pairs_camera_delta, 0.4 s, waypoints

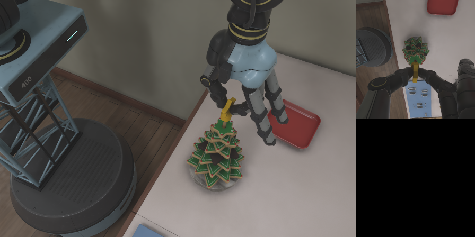R 106 -30 590, 0 58 81, 82 47 -33, 5, tips 0 -16 176, 30 104 173, 0 12 178, -30 104 173. Camera 759, 0 -58 -81

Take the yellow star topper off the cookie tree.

position x=+22 y=+100 z=-66 rotation rx=+0.0 ry=-0.1 rz=+0.0 grip=-5 thumb thumb_x=+0 thumb_y=+10 thumb_z=-4 index index_x=+0 index_y=+5 index_z=-3 middle middle_x=+0 middle_y=-15 middle_z=-7 ring ring_x=+0 ring_y=+5 ring_z=-3
